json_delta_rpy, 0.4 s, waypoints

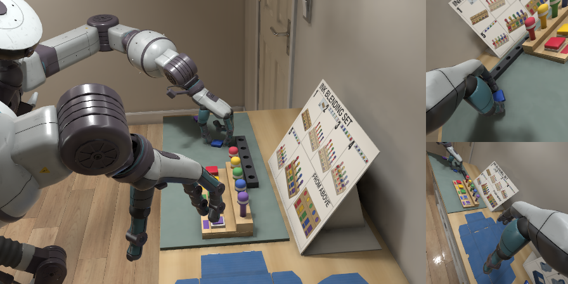R 499 -637 291, 0 0 -100, 87 50 0, 119, tips 21 -14 152, 30 130 154, 6 130 155. L 737 107 30, 2 -1 -100, -88 48 -2, 21, tips 22 -29 153, 23 -87 155, 9 -54 93. Base. Camera 443 -1235 763, 18 86 -48, 98 -22 -3

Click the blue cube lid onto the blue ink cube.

{"right": {"position": {"x": 0.4, "y": -0.2, "z": -0.4}, "rotation": {"roll": 0.0, "pitch": 0.0, "yaw": -0.6}, "thumb": {"thumb_x": -0.1, "thumb_y": 0.1, "thumb_z": 0.0}, "index": {"index_x": 0.0, "index_y": -0.1, "index_z": 0.0}}, "left": {"position": {"x": 0.1, "y": 0.5, "z": -2.0}, "rotation": {"roll": 0.0, "pitch": 0.0, "yaw": -0.5}, "grip": 0.11, "thumb": {"thumb_x": -1.0, "thumb_y": -4.2, "thumb_z": 0.0}, "index": {"index_x": 0.0, "index_y": 6.1, "index_z": 0.1}, "middle": {"middle_x": 0.0, "middle_y": -0.1, "middle_z": 0.2}}, "base": {"forward": 0.0, "left": 0.1, "turn_left": 0.0}}
